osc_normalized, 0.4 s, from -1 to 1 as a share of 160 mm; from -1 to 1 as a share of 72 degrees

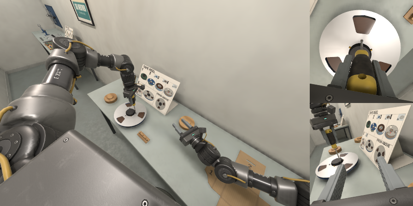R 498 96 211, 50 86 -9, 86 -50 0, 55. L 528 459 186, 1 0 -100, -99 -17 -1, 33. Base. Head 30 46. Camera 120 40 748, 60 35 -72, 50 -87 0

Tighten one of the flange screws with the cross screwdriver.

[0.000, 0.000, 0.000, 0.000, 0.000, 0.000, 0.01, 0.006, 0.003, 0.028, 0.000, 0.003, 0.003, 0.99, 0.000, 0.000, 0.000, 0.000, 0.000]
